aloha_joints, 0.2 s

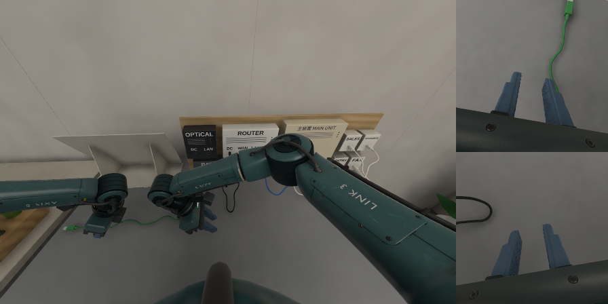R joints 86 -14 -111 75 -90 101 -2, 375 34 856, 2 -52 -85, -100 -3 -1, 30. L joints 97 59 -125 115 -115 90 -26, 376 381 854, -2 52 -85, 100 4 0, 30. Torso joints 390. Base. Camera 116 -4 1333, 80 -4 -60, -5 -100 0
[1.684, 1.031, -2.174, 2.015, -2.005, 1.578, -0.460, 0.27, 1.507, -0.237, -1.945, 1.314, -1.572, 1.756, -0.043, 0.27, 0.390, 0.000, 0.000, 0.000]

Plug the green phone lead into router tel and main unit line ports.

[1.685, 1.034, -2.174, 2.015, -2.005, 1.577, -0.463, 0.27, 1.507, -0.238, -1.945, 1.311, -1.572, 1.757, -0.044, 0.27, 0.390, 0.000, 0.029, 0.000]
